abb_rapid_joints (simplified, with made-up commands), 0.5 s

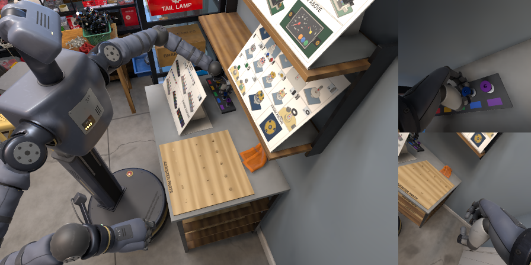R joints 36 77 -19 122 92 -74 -2, 442 -300 352, 0 1 -100, 76 65 0, 11, tips 17 28 107, 17 66 108, 6 43 74, -10 40 66, -21 39 60. L joints 39 74 -65 76 52 -50 69, 482 605 65, -9 -11 -99, -62 -78 14, 19, tips 16 -30 123, 23 -64 125, 6 -64 125, -10 -40 63, -21 -39 56. Torso joints 790. Base. Camera 661 -401 1082, -19 55 -81, 95 31 -1
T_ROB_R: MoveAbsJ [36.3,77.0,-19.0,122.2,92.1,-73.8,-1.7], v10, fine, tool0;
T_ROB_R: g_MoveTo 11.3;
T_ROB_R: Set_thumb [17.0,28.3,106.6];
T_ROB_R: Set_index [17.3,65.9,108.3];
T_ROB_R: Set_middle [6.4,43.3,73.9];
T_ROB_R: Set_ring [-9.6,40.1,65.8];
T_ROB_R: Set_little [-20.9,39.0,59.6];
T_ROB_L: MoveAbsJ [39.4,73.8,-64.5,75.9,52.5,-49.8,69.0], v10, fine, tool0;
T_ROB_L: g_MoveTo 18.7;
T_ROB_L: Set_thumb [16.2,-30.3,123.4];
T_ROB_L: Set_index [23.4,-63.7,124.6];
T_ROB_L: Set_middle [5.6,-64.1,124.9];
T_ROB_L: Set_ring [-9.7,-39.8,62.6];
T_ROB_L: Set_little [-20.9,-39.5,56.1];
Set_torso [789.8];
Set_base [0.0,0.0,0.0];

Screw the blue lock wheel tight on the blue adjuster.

T_ROB_R: MoveAbsJ [36.2,77.1,-18.9,122.3,92.1,-73.6,-1.7], v10, fine, tool0;
T_ROB_R: g_MoveTo 11.6;
T_ROB_R: Set_thumb [17.0,28.4,106.6];
T_ROB_R: Set_index [17.1,65.8,108.2];
T_ROB_R: Set_middle [6.4,43.4,73.1];
T_ROB_R: Set_ring [-9.6,40.0,65.7];
T_ROB_R: Set_little [-21.3,39.1,58.9];
T_ROB_L: MoveAbsJ [37.6,75.7,-63.9,68.0,90.8,-33.0,-4.2], v80, fine, tool0;
T_ROB_L: g_MoveTo 4.5;
T_ROB_L: Set_thumb [14.8,-39.6,121.0];
T_ROB_L: Set_index [22.7,-59.4,123.9];
T_ROB_L: Set_middle [6.0,-58.2,123.0];
T_ROB_L: Set_ring [-9.6,-40.8,56.9];
T_ROB_L: Set_little [-21.2,-40.8,52.1];
